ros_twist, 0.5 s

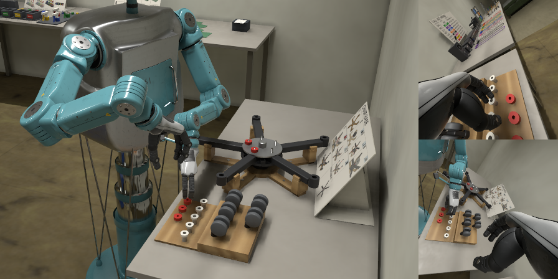R 473 -345 369, 0 0 -100, 26 97 0, 46, tips 15 16 125, 23 77 125, 6 77 126. L 333 -93 94, -2 0 -100, -72 69 1, 36, tips 15 -21 124, 24 -73 125, 6 -73 125. Base. Camera 1126 -1109 941, -51 73 -46, 81 58 2

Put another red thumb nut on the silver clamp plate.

right_twist: {linear: {x: 0.000, y: 0.000, z: 0.000}, angular: {x: 0.00, y: 0.00, z: 0.00}}
right_gripper: {position: 0.046}
right_thumb: {thumb_x: 0.000, thumb_y: 0.000, thumb_z: 0.000}
right_index: {index_x: 0.000, index_y: 0.000, index_z: 0.000}
right_middle: {middle_x: 0.000, middle_y: 0.000, middle_z: 0.000}
left_twist: {linear: {x: -0.001, y: -0.075, z: -0.047}, angular: {x: 0.01, y: 0.00, z: 0.45}}
left_gripper: {position: 0.036}
left_thumb: {thumb_x: 0.000, thumb_y: 0.000, thumb_z: 0.000}
left_index: {index_x: 0.000, index_y: 0.000, index_z: 0.000}
left_middle: {middle_x: 0.000, middle_y: 0.000, middle_z: 0.000}
cmd_vel: {linear: {x: 0.000, y: 0.000}, angular: {z: 0.000}}
